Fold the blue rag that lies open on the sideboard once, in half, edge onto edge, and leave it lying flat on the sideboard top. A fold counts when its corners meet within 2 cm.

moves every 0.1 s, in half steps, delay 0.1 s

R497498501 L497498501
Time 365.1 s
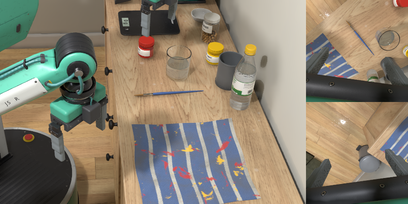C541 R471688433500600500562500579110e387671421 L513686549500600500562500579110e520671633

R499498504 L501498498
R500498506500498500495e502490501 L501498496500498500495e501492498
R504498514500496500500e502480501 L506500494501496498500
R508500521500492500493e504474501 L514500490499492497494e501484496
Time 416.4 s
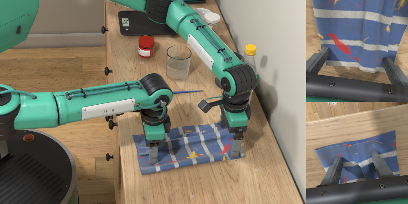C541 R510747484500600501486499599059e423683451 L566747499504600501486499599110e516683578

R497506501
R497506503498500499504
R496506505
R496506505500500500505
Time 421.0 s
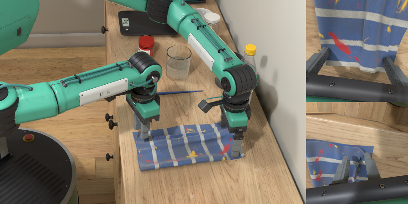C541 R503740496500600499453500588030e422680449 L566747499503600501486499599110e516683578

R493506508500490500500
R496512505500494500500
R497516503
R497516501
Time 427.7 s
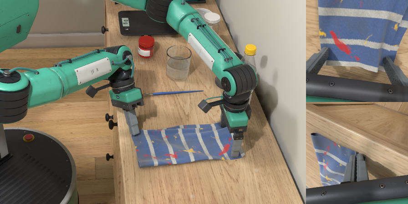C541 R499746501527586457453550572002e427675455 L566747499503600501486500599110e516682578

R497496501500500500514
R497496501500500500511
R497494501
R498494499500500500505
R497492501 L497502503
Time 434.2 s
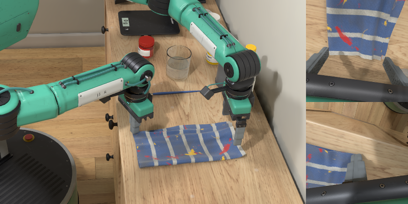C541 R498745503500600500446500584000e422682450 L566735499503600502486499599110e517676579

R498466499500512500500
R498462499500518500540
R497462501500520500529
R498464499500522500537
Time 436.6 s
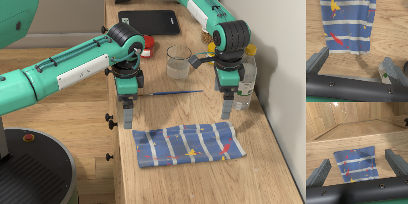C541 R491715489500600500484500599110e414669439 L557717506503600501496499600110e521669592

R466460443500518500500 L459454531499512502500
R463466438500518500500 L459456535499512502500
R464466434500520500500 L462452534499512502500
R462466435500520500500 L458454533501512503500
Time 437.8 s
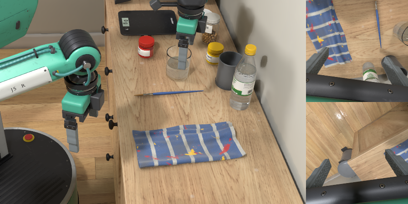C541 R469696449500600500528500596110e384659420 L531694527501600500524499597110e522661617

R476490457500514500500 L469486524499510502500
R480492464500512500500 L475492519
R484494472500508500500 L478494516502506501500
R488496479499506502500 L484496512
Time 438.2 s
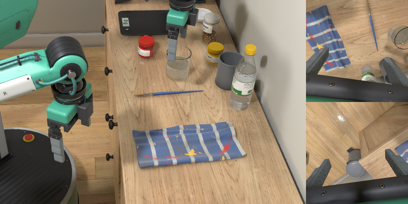C541 R465695440500600500537500593110e377659418 L525692532500600500529500596110e522661622

R490498486 L491496508500502500500
R494498494500502500500 L494498505
hold
L497498501
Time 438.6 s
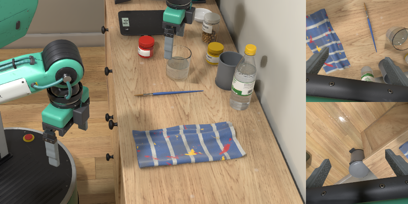C541 R464694437500600500539500592110e375659417 L524692533500600500531500595110e521661623

hold
hold
hold
R499500502
R499500504 L499500502
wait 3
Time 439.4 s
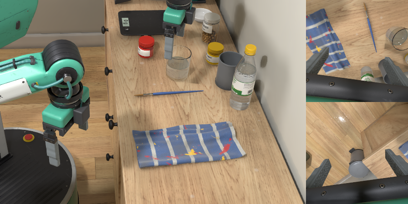C541 R464695438500600500539500592110e375659417 L524692534500600500531500595110e521661623

hold
hold
hold
hold
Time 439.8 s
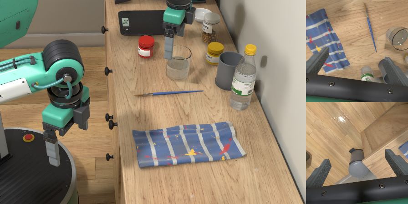C541 R464695438500600500539500592110e375659417 L524692534500600500531500595110e521661623

hold
hold
hold
hold
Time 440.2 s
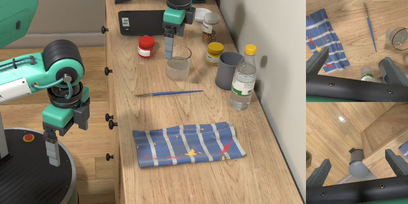C541 R464695438500600500539500592110e375659417 L524692534500600500531500595110e521661623

done
